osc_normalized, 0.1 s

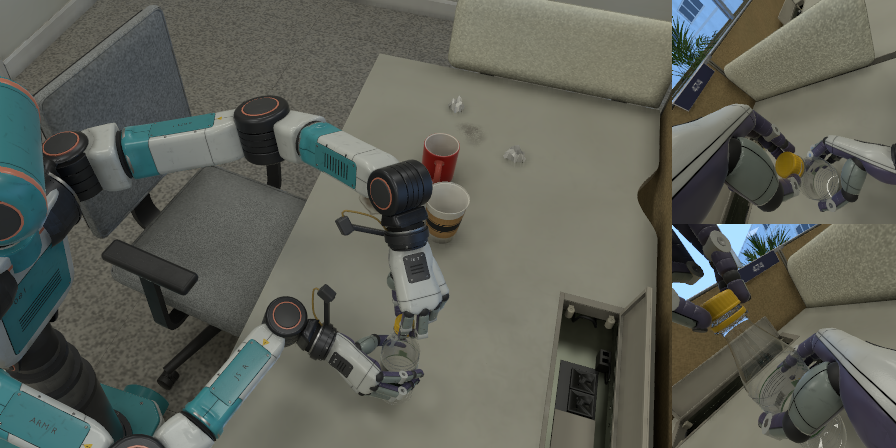R 721 112 100, 76 55 -35, 59 -81 0, 50, tips 15 11 123, 22 74 123, 4 77 122, -12 77 120, -28 76 107. L 703 110 217, 0 1 -100, -58 81 1, 24, tips 14 -27 121, 24 -65 123, 7 -67 123, -8 -31 74, -17 -31 66. Camera 772 -474 1106, -20 63 -75, 95 31 1

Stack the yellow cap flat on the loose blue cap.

[0.000, 0.000, 0.000, 0.000, 0.000, 0.000, 0.26, 0.000, 0.000, 0.000, 0.000, 0.000, 0.000, 0.000, 0.000, 0.000, 0.000, 0.000, 0.000, 0.000, 0.000, 0.000, -0.003, 0.001, -0.001, 0.002, 0.004, 0.291, 0.81, 0.000, 0.000, 0.000, 0.000, 0.000, 0.000, 0.000, 0.000, 0.000, 0.000, 0.000, 0.000, -0.003, 0.002, -0.006]
